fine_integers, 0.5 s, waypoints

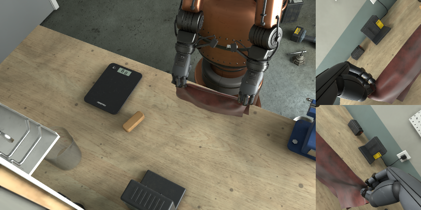R 512 -3 159, 0 0 -100, 99 10 0, 0, tips 14 38 101, 17 50 105, 4 48 104, -10 45 102. L 491 200 161, -1 1 -100, -99 -11 1, 0, tips 14 -39 101, 18 -49 105, 3 -47 104, -10 -44 103. Camera 1027 291 999, -40 -34 -85, -48 87 -12
51246,-335,15927,-21051,-23291,18,0,1354,3830,10148,1739,4964,10506,389,4764,10402,-1042,4533,10230,49112,20045,16103,23405,-20944,-184,0,1371,-3933,10140,1843,-4945,10513,296,-4666,10409,-1039,-4380,10253

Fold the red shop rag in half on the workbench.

51231,-325,15905,-21051,-23290,17,49,1517,4940,9640,1685,3887,10106,401,4474,10277,-1043,4525,10232,49104,20043,16100,23405,-20943,-186,0,1472,-5001,9633,1732,-3900,10111,341,-4454,10288,-1040,-4373,10254
